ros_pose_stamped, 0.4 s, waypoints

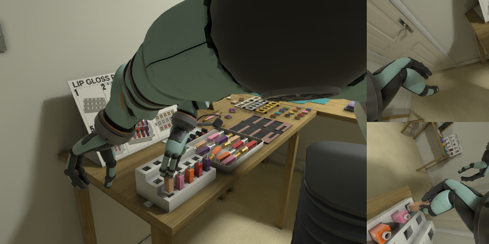R 485 136 102, 22 1 -98, -2 100 1, 9, tips 13 26 104, 18 47 104, 4 50 106. L 538 333 183, 0 0 -100, -97 -26 0, 30, tips 13 -18 105, 18 -60 105, 3 -61 105. Base. Camera 224 652 466, 37 -85 -37, -92 -40 0
right_pose: {position: {x: 0.4850, y: 0.1361, z: 0.1022}, orientation: {x: -0.010, y: 0.994, z: 0.004, w: 0.110}}
right_gripper: {position: 0.0094}
right_thumb: {thumb_x: 0.0130, thumb_y: 0.0262, thumb_z: 0.1042}
right_index: {index_x: 0.0180, index_y: 0.0467, index_z: 0.1044}
right_middle: {middle_x: 0.0036, middle_y: 0.0498, middle_z: 0.1057}
left_pose: {position: {x: 0.5385, y: 0.3325, z: 0.1826}, orientation: {x: -0.794, y: 0.608, z: 0.001, w: 0.001}}
left_gripper: {position: 0.0298}
left_thumb: {thumb_x: 0.0129, thumb_y: -0.0180, thumb_z: 0.1046}
left_index: {index_x: 0.0178, index_y: -0.0603, index_z: 0.1054}
left_middle: {middle_x: 0.0034, middle_y: -0.0605, middle_z: 0.1055}
base: {forward: 0.0000, left: 0.0000, turn_left: 0.000}

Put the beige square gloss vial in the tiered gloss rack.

right_pose: {position: {x: 0.4848, y: 0.1347, z: 0.0940}, orientation: {x: 0.009, y: 0.994, z: 0.008, w: 0.107}}
right_gripper: {position: 0.0002}
right_thumb: {thumb_x: 0.0112, thumb_y: 0.0362, thumb_z: 0.1012}
right_index: {index_x: 0.0179, index_y: 0.0465, index_z: 0.1044}
right_middle: {middle_x: 0.0041, middle_y: 0.0404, middle_z: 0.1016}
left_pose: {position: {x: 0.5386, y: 0.3325, z: 0.1825}, orientation: {x: -0.794, y: 0.608, z: 0.001, w: 0.001}}
left_gripper: {position: 0.0296}
left_thumb: {thumb_x: 0.0127, thumb_y: -0.0178, thumb_z: 0.1046}
left_index: {index_x: 0.0178, index_y: -0.0602, index_z: 0.1055}
left_middle: {middle_x: 0.0033, middle_y: -0.0609, middle_z: 0.1055}
